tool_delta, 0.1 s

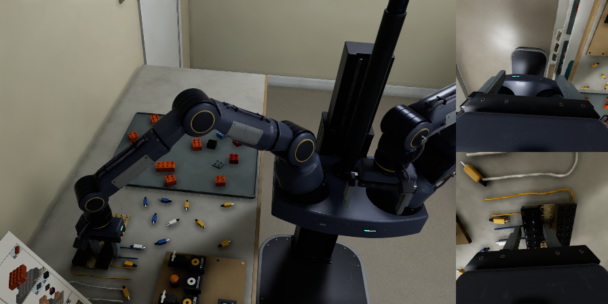R -298 883 626, 0 100 0, -99 0 11, 46. L 360 642 597, 0 100 0, -99 0 12, 110. Base. Camera 906, 2 64 77, 100 -4 0

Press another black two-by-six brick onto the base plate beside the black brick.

R500500500500500500498 L500500500500500500500 B500500500
